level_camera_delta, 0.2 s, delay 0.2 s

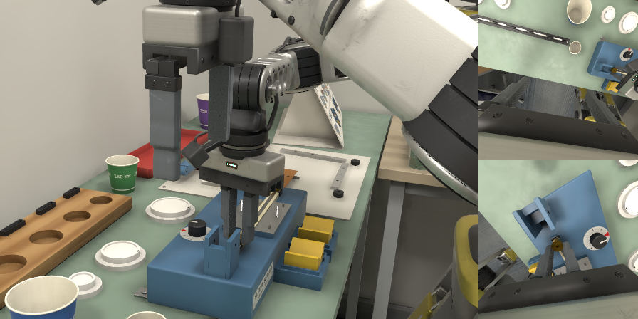R 13 352 722, 0 100 0, -84 0 54, 20. L -33 148 477, 0 100 0, 31 0 95, 110. Base. Camera 1261, 1 32 95, 100 -4 0

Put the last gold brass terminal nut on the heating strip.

R500500499499536500480 L499500500 B500500500
